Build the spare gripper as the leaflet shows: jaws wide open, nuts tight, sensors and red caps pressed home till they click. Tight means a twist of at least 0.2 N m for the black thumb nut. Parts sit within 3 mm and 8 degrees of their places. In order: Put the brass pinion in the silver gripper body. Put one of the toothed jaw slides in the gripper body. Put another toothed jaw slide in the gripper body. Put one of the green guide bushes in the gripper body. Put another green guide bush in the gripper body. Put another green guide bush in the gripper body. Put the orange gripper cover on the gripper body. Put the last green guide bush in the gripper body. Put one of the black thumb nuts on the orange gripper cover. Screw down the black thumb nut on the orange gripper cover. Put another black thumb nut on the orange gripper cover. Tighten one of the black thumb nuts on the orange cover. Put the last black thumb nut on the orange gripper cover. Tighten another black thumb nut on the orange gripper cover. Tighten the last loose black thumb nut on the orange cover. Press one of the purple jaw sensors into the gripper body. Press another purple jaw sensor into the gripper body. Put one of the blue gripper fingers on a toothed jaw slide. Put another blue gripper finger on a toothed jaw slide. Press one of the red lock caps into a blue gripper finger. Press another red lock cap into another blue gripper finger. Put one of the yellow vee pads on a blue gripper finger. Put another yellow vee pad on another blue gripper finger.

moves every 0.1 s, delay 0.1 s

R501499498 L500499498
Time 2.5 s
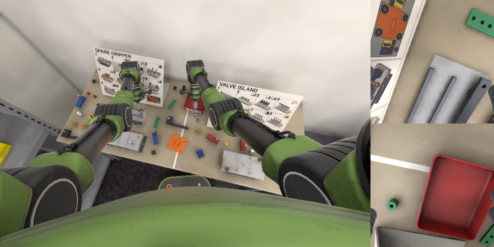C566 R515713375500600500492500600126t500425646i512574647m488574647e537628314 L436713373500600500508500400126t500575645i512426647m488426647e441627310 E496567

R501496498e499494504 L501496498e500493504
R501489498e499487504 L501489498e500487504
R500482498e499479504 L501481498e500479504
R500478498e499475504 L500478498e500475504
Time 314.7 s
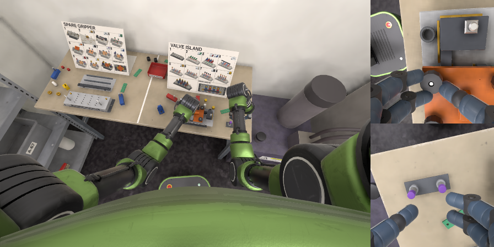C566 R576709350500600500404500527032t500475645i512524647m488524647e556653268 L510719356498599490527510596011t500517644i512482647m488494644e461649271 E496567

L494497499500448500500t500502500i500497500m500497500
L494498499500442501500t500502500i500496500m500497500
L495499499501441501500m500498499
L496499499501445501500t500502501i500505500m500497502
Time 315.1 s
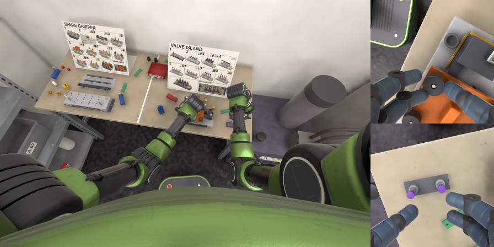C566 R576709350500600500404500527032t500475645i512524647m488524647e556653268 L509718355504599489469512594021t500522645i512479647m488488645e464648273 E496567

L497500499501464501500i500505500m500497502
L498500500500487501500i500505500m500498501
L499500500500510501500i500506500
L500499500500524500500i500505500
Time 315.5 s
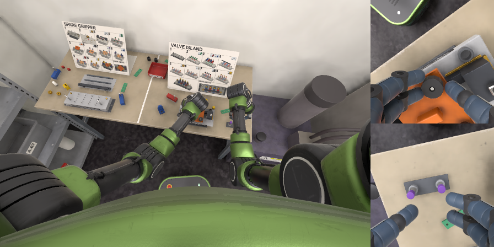C566 R576709350500600500404500527032t500475645i512524647m488524647e556653269 L509719356506599492438510578023t500524646i512484647m488483647e468646276 E496567

L500499500500533500500i500506500
L500499499500534500500t500488496i500509496m500509497
L500499500501524500500t500477490i500517492m500517493
L499499500501512499500t500470485i500523488m500523489
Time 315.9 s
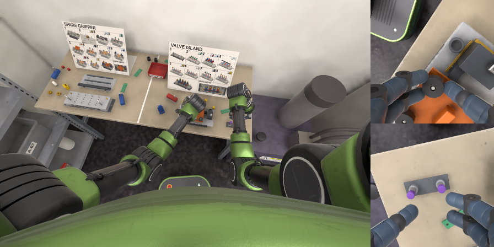C566 R576709350500600500404500527032t500475645i512524647m488524647e557653269 L509719356503599490471511595015t500519644i512488646m488487646e466647274 E496567

Lt500478490i500517491m500517492
Lt500480491m500517493
L500498499t500478489i500519490m500519491
Lt500475487i500522489m500521490
hold
Lt500475488
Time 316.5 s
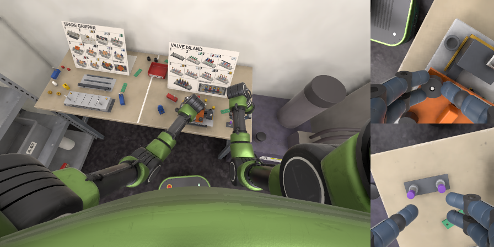C566 R576709350500600500404500527032t500475645i512524647m488524647e557653268 L509719356503599490474510596013t500518643i512488646m488487645e465648273 E496567

L500497499
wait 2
L501498500500518500500
L502498501500532501500
L502498501501529500500
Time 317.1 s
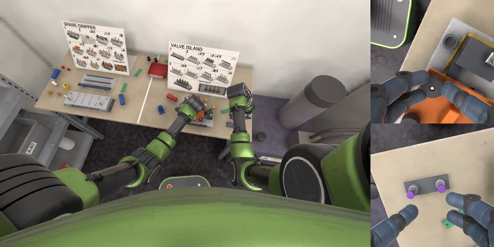C566 R576709350500600500404500527032t500475645i512524647m488524647e557653268 L509719356502599489484511598013t500518643i512487646m488488645e465648273 E496567

L501498500501516500500
hold
hold
hold
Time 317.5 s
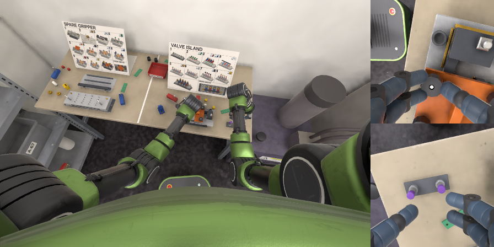C566 R576709350500600500404500527032t500475645i512524647m488524647e557653269 L510719356499599490503510599013t500518643i512486646m488488645e464648272 E496567

L501499500500516499500t500476488i500525487
L501500500500528499500
L501500500500526499500
hold
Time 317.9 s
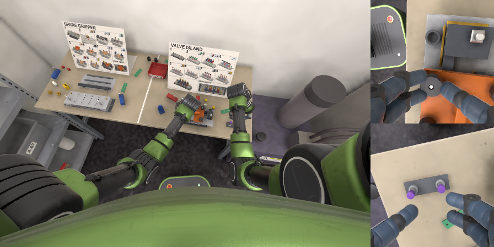C566 R576709350500600500404500527032t500475645i512524647m488524647e557653269 L510719356498599490522511597013t500517643i512485647m488488645e463649272 E496567

L500500500500506500500
hold
Lt500477489i500528486
Lt500482492i500522490m500515493
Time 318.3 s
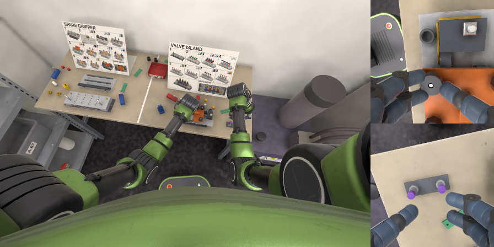C566 R576709351500600500404500527032t500475645i512524647m488524647e556653269 L510719356497599490530511595013t500517643i512484647m488489645e462649272 E496567

Lt500494498i500508497m500505498
Lt500501500i500499500m500499500
Lt500502500i500498500m500498500
L498500500t500504500i500498500m500498500
Lt500504500i500498499m500497499
Lt500506501i500494499m500491500
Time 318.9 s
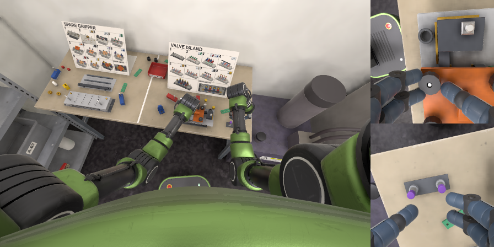C566 R576709351500600500404500527032t500475645i512524647m488524647e556653269 L510719357497599490530510595019t500519643i512480647m488485646e462649272 E496567

Lt500504502m500489500
L498498498500499500500t500503502m500489501
L499490497500497500500t500503502i500499500m500494501
L502482497500493500500m500499501
